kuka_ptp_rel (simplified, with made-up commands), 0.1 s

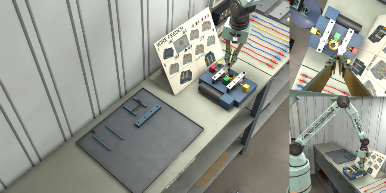R joints 22 42 111 -1 27 -129, 699 -279 890, 0 -1 -100, 95 30 0, 8. Torso joints 146. Base. Camera 122 929 2099, 46 -46 -76, -73 -69 -3

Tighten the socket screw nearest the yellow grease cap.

PTP_REL {A1 0.02, A2 -0.05, A3 0.08, A4 0.22, A5 -0.04, A6 8.44}
GRIP(0.0)
